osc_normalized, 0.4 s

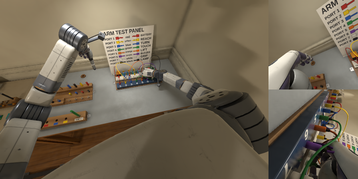R 641 -428 48, 81 -28 -52, 33 94 1, 0, tips 16 35 106, 18 57 109, 7 45 63, -10 43 56, -22 41 51. L 625 -13 355, 0 0 -100, -100 0 0, 96, tips 15 12 123, 21 -106 124, 4 -106 125, -13 -107 122, -28 -104 102. Base. Camera 112 -32 740, 48 -25 -84, -46 -89 0

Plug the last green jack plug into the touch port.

[0.006, 0.008, 0.010, 0.008, 0.020, -0.009, 1.00, 0.000, 0.011, -0.004, -0.002, -0.007, -0.002, 0.000, 0.000, 0.000, 0.000, 0.000, 0.000, 0.000, 0.000, 0.000, 0.000, 0.000, 0.000, 0.000, 0.000, 0.000, -1.00, 0.000, 0.000, 0.000, 0.000, 0.000, 0.000, 0.000, 0.000, 0.000, 0.000, 0.000, 0.000, 0.000, 0.000, 0.000, 0.000, 0.000, 0.000]
